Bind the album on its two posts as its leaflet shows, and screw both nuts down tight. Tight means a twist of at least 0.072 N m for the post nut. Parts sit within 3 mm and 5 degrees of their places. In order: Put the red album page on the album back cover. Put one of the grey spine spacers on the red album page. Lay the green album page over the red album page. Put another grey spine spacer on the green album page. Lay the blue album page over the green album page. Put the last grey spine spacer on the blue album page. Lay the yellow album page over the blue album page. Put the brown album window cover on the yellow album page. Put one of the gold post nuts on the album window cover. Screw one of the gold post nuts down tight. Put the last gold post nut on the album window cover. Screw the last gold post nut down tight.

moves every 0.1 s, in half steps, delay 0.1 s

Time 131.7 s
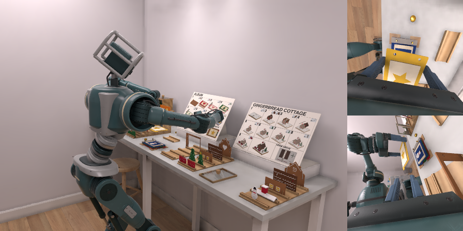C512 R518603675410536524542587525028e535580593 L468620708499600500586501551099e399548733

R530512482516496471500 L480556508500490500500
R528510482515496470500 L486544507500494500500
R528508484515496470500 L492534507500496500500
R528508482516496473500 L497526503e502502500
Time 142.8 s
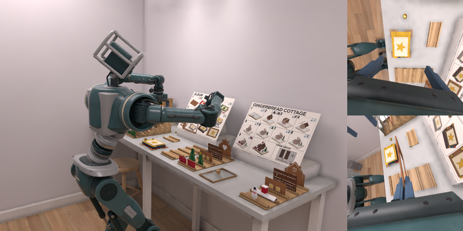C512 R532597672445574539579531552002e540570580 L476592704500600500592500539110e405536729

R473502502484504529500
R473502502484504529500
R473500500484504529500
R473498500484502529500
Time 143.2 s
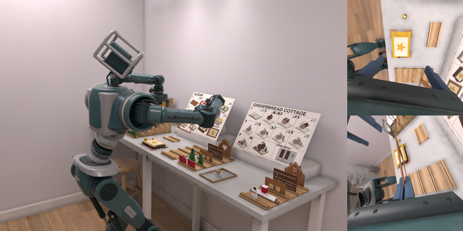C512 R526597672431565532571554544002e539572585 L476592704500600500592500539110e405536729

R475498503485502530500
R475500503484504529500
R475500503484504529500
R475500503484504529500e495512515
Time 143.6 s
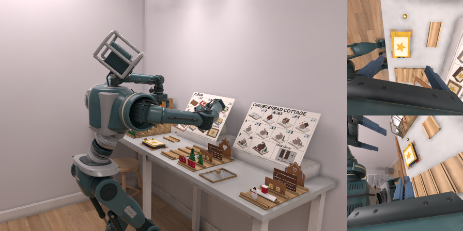C512 R521597673418551527558574535002e537576589 L476592704500600500592500539110e405536729

R475500503484504529500
R477498503484504527500
R477498503484502529500
R477498503484502529500
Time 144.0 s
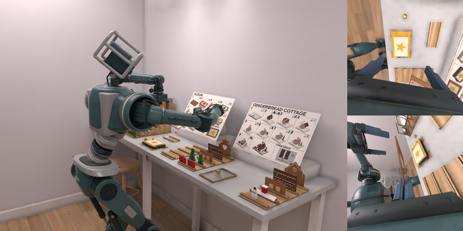C512 R516597674410535524541588523002e536580591 L476592704500600500592500539110e405536729

R474498505484504529500
R467502509484504529500
R460506516485504530500
R450508524485504530500
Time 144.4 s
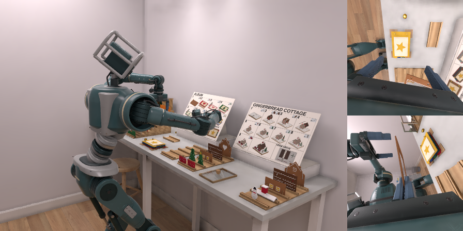C512 R509597675404517523520597511002e533586593 L476592704500600500592500539110e405536729

R444506531484504527500
R441504534488502520500
R441502534493502513500
R448498532496502507500
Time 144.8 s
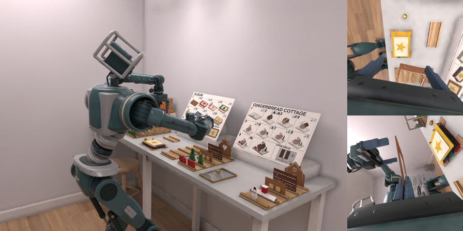C512 R497599682403502524503600501002e529592597 L476592704500600500592500539110e405536729

R457498528
R465500521
R472500515
R484498507
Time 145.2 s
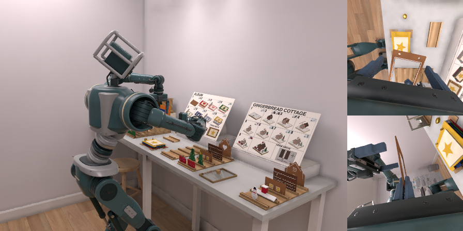C512 R488598688403500524500600500002e527593600 L476592704500600500592500539110e405536729

R495500503
hold
hold
hold
L500502500e498494498
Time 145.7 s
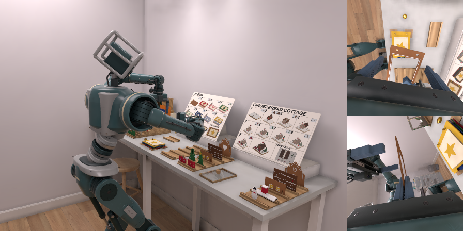C512 R487598688403500524500600500002e527593601 L476592704500600500592500539110e405536729

L500508500
L500512500
L502516500
L502518502
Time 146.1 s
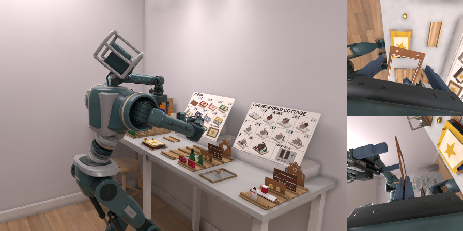C512 R487598688403500524500600500002e527593601 L476594704500600500592500539110e405536729

L502520502
L502518500
L502516498
L500514500
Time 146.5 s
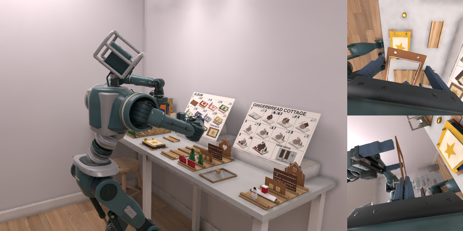C512 R487598688403500524500600500002e527593601 L477598704500600500592500539110e406538729

L498510502
hold
hold
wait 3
L500500500500500500495
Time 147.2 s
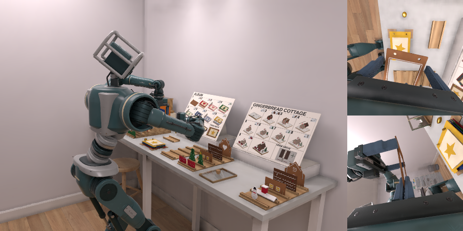C512 R487598688403500524500600500002e527593601 L477600704500600500592500539110e406539730

hold
L500500500500500500495
hold
L502500500500500500495
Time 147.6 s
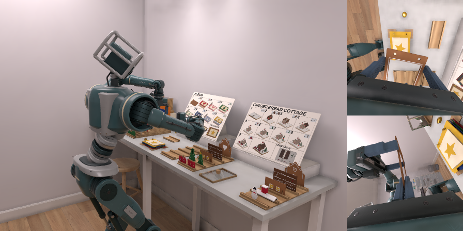C512 R487598688403500525500600500002e527593601 L477600704500600500592500539100e406539730

hold
L500500500500500500495
L500500500500500500504
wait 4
R498500500500498500526
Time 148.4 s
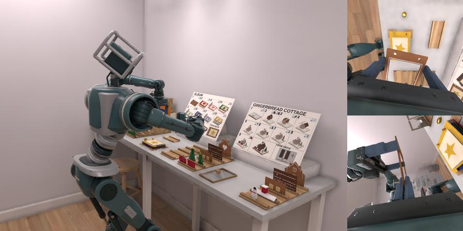C512 R487598688403500525500600500002e527593600 L477600704500600500592500538099e406539730

hold
hold
hold
hold
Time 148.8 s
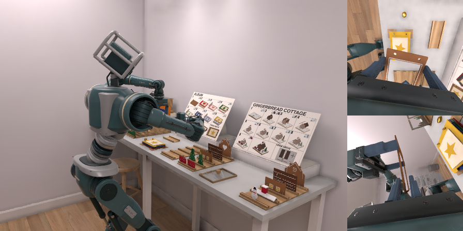C512 R487598688403500524500600500028e527593601 L477600704500600500592500538099e406539730

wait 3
R509500498
R519500496
R530502494
R537502490
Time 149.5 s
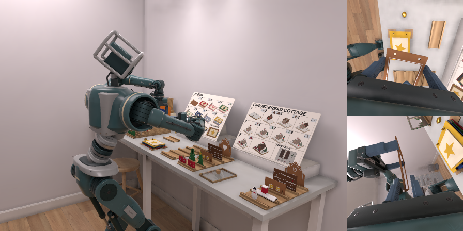C512 R490598688403500524500600500028e527593601 L477600704500600500592500538099e406539730

R550500488
R558500486500500498500
R550500484502498492500
R536498483501496486500 L500502500
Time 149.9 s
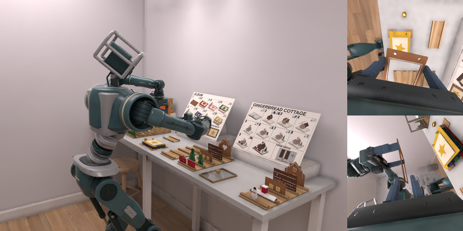C512 R499599685403501524501600500028e528591601 L477600704500600500592500538099e406539730

R523498480501494478500 L496510501500498500500
R515498479502492470500 L491520504500496500500
R511498476501490467500 L486530507498494500500
R509498475501490467500 L482540508498492500500
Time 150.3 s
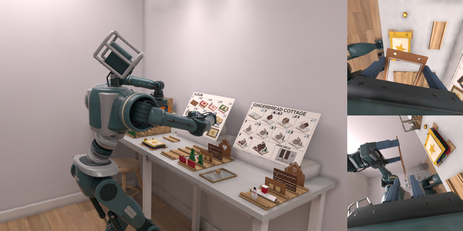C512 R505598680404519519520598502028e532583599 L476603705500600500592500540099e404541730

R511498478501490467500e516458485 L476554509500488500500
R511498476501490465500e517454487 L471564510502486500500
R511496476503490466500 L469568510500486500500
R511496476503490466500 L471566510500486500500
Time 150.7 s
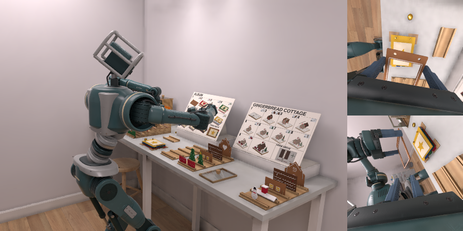C512 R508598675411543513544590505028e535574595 L470615707500600500587500548099e400546733

R513496476501490467500 L473562511500488500500
R513496478501490467500 L478558509500490500500e485518505
R513494478501490465500 L484548509
R513494478501490465500 L492536507500496500500
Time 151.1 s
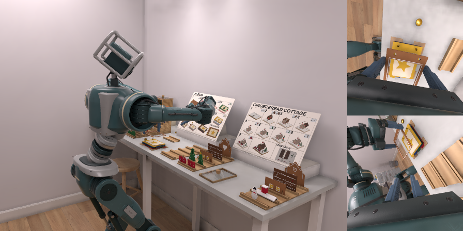C512 R510597670424564507564576510028e537566592 L465628709500600500583500556099e397551734

R513494476503490468500 L497532503
R513494476503490468500 L500530502
R513494476501490467500 L502522502
R513492476501490467500 L502516502
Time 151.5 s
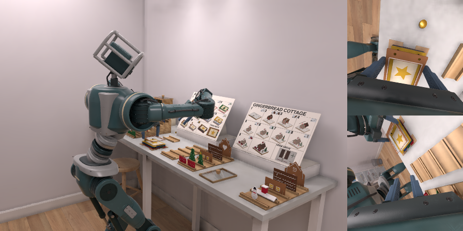C512 R513595665442581503580557517028e538559588 L464635710500600499582501557099e398554734

R513492478501490465500 L500512502
R515492479501490465500 L498508502
R516492481501490467500
R516492481501490467500 L500502500
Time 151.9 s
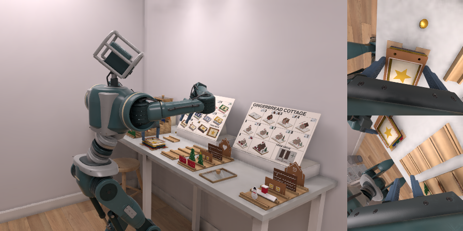C512 R516594660464593500591535523028e539552585 L464637711500600499582500557099e398555734

R516492481503490468500
R515490479503490468500
R514490483502492472500
R511492486501494476500
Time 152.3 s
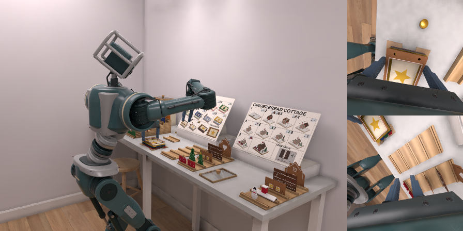C512 R519592656488599500594512531028e538547581 L464638711500600499582500557099e398555734

R509496488500494482500
R506496491501496488500
R503496495499498494500
hold
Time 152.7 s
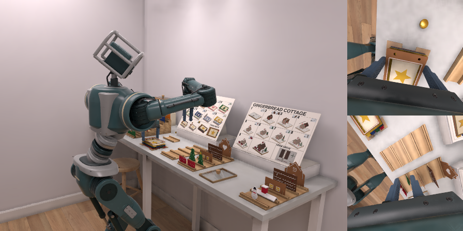C512 R521591653500600501594500534028e538545580 L464638711500600499582500557099e398555734

hold
hold
hold
L504500501
L503500503502500500500
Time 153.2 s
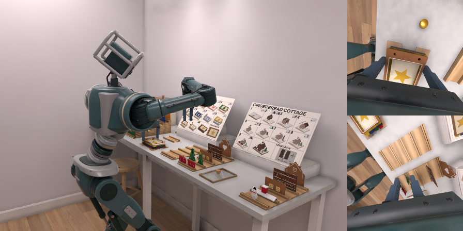C512 R521591653500600500594500534028e538545580 L464638711500600500582500557099e398555734

hold
L500500500
L500502498
L500504500
L500504500
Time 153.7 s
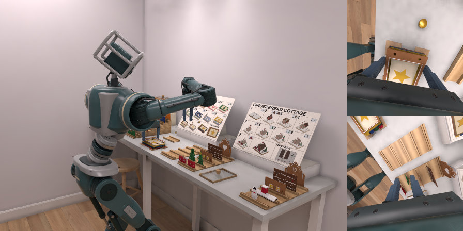C512 R521591653500600500594500534028e538545580 L465638711500600500582500557099e399555734

L500506500
L500506500
L500506500
L500506500
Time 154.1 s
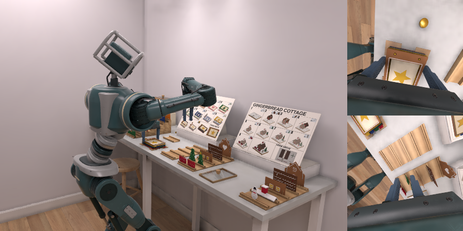C512 R521591653500600500594500534028e538545580 L465639711500600500582500557099e399555734

hold
L502502500
hold
L500500500
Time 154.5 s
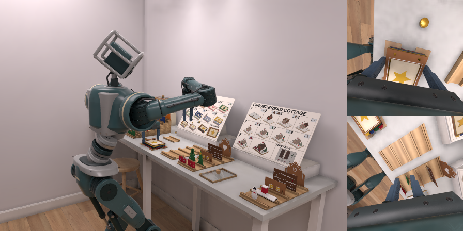C512 R521591653500600500594500534028e538545580 L465640711500600500582500557099e400556734

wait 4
L500502500
hold
L500504500
hold
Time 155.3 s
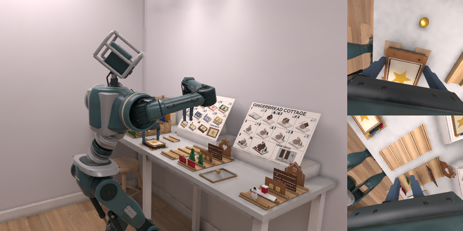C512 R521591653500600500594500534028e538545580 L465640711500600500582500557099e400556734

hold
hold
hold
L498502500
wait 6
L498502500500500500514
hold
hold
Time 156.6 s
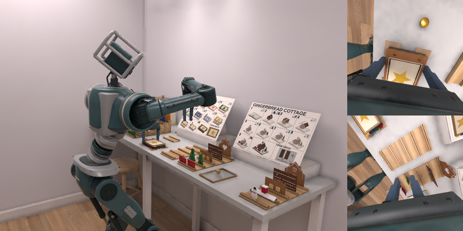C512 R521591653500600500594500534028e538545580 L464640711500600500582500557108e399556734

hold
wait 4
L500494500
L500488500
L502480500
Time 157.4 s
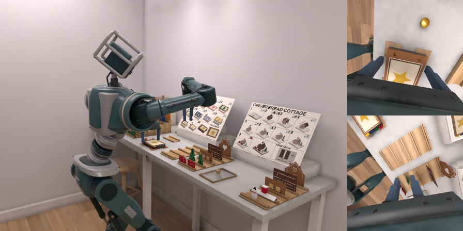C512 R521591653500600500594500534028e538545580 L464640711500600500582500557110e399555734

L502474500
L500470502500506500500
L499474506500514500500
L496484509500524500500
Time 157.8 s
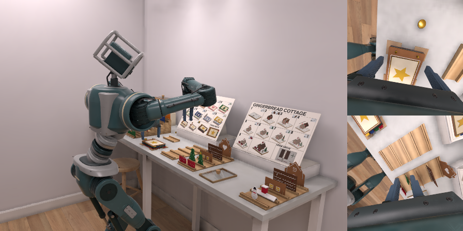C512 R521591653500600500594500534028e538545580 L464634711500600500584500554110e397553734

L495494513500530500495
L493498515500532500500
L493500515500532500495
L495500515500534500495
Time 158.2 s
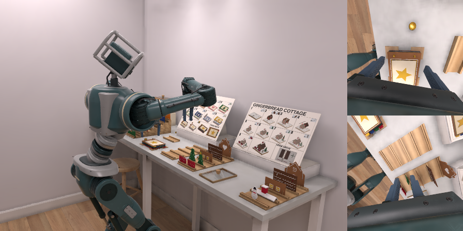C512 R521591653500600500594500534028e538545580 L463632714500600500594500534102e394554734

L495498515500534500495
L495498513500534500495
L495500515500534500495e494494499
L493500515500534502495
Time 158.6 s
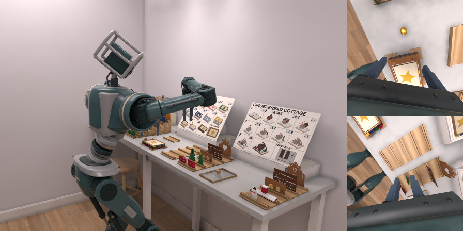C512 R521591653500600500594500534028e538545580 L462632717500600500600500508092e392554734

L493498515500534500495
L495500513500534500495
L495500513500532500495
L495500513500532500495
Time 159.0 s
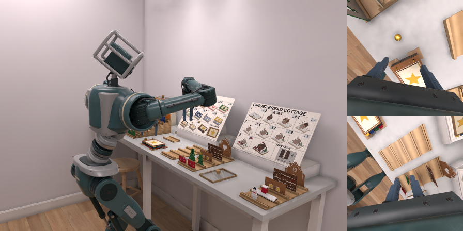C512 R521591653500600500594500534028e538545580 L461632720500600500598500482082e390554734

L495500515500534500495
L495502515500534500495
L495502515500534500495
L495500515500534500495
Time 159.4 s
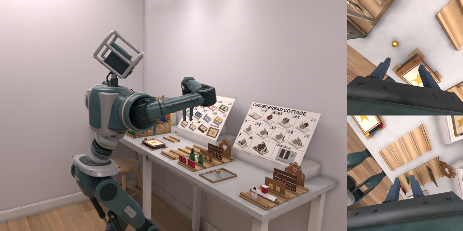C512 R521591653500600500594500534028e538545580 L460632723500600500591500458072e388555734

L495498515500534500495
L495498515500532500495
L495498515500534500495
L495498515500534500495e494494499
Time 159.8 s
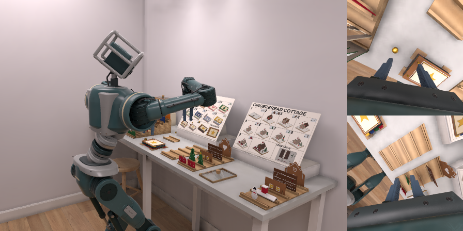C512 R521591653500600500594500534028e538545580 L459632726500600500577500436062e386555734

L493498515500532500495
L493500515500532500495
L493502515500530500495
L490508518500520500495
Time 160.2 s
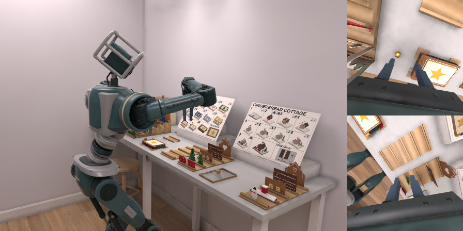C512 R521591653500600500594500534028e538545580 L457632729500600500559500419052e385555734

L487516522500510500495
L488522520500504500495
L490524516500502500495
L494522507500500500495
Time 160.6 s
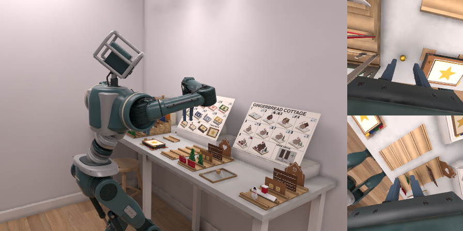C512 R521591653500600500594500534028e538545580 L455636733500600500552500415042e383557734

L500518500502500500495
L500516500502500500496
L500512500
hold
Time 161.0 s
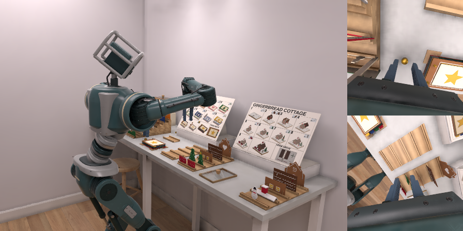C512 R521591653500600500594500534028e538545580 L454639734499600500552501415036e384558734

hold
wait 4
L500502500
L500506500
L500508500
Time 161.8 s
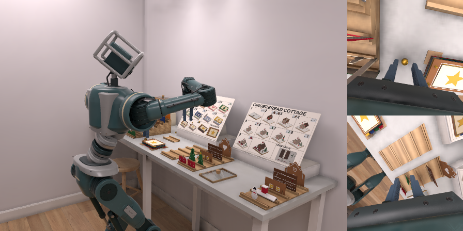C512 R521591653500600500594500534028e538545580 L454640734499600500552501415036e384558734

L500508500500500500497
L500508500
L498510500
L498512500
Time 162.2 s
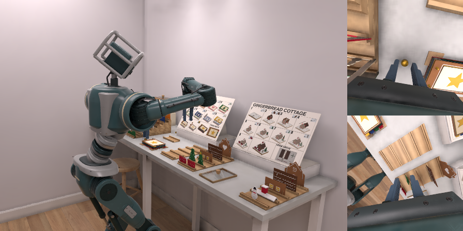C512 R521591653500600500594500534028e538545580 L454642734499600500552501415033e384559734

L498512500
L500510500
L500510500500500500497
L498508500
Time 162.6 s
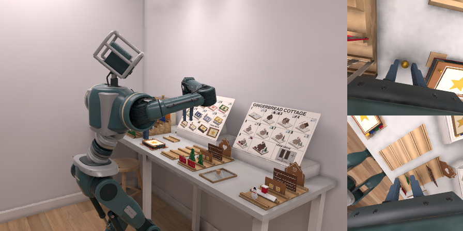C512 R521591653500600500594500534028e538545580 L454645734499600500552501415033e385560734

L498506500
hold
L500502500
hold
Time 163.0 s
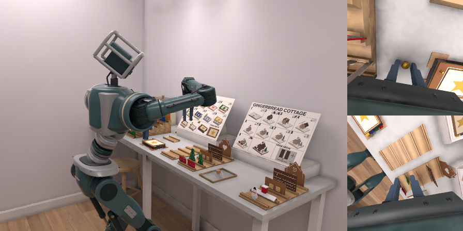C512 R521591653500600500594500534028e538545580 L454646734499600500552501415030e385560734

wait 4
L500498500500500500497
L500496500500500500496
L500496500500500500496
hold
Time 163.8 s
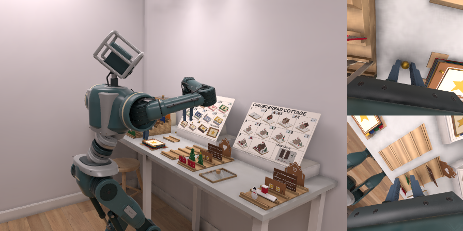C512 R521591653500600500594500534028e538545580 L454645734499600500552501415023e385560734

L500500500498500500496
hold
L500502500500500500496
hold
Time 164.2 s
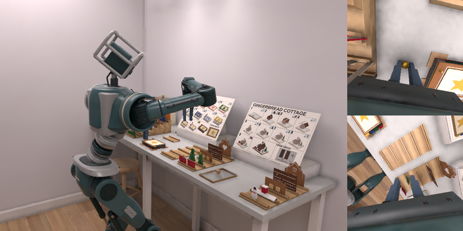C512 R521591653500600500594500534028e538545580 L454645734500600500552500415019e385560734

hold
L500502500500500500506
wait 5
L500494498500498500500
L500484498500496500500
L502474500500494498500
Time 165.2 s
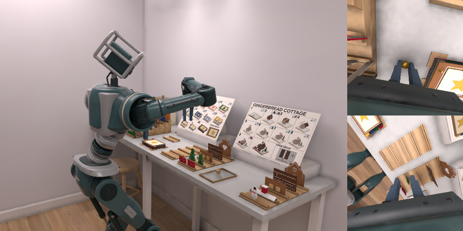C512 R521591653500600500594500534028e538545580 L454644734499600500553500415018e384560734

R500500500 L502468500500490498500e490486498
L502462492500482500500e492484498
L501460484500476500500e497484497
L500466480500472500500
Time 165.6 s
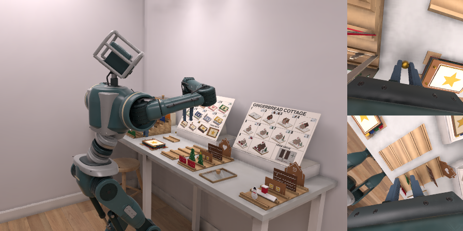C512 R521591653500600500594500534028e538545580 L454637733500600500562500421018e382556733

L499472477500468500500
L499480477500466500500
L501490478500466502500
L502496480500466502500
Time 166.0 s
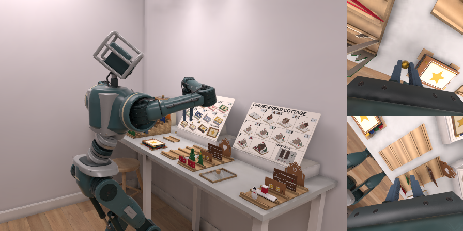C512 R521591653500600500594500534028e538545580 L454632728501600501577500436018e381555733

L501498478500466500500
L501500478498466500500
L501502478498466500500
L503502478500466500500
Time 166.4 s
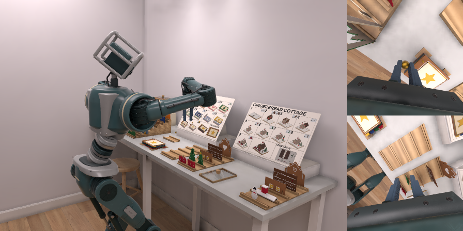C512 R521591653500600500594500534028e538545580 L454631723500600500592500461018e382555733

L501500478500466500500
L499498477500466500500
L499498477500466500500e508492500
L503500478500468500500
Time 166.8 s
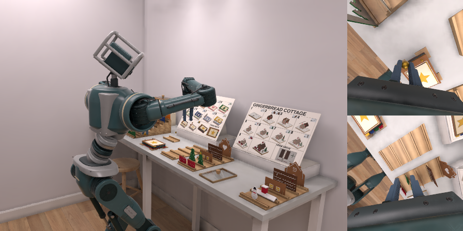C512 R521591653500600500594500534028e538545580 L454631718500600500599500486018e383555733

L503500476500468500500
L501500476500466500500
L501500478500468500500
L500504482500474500500
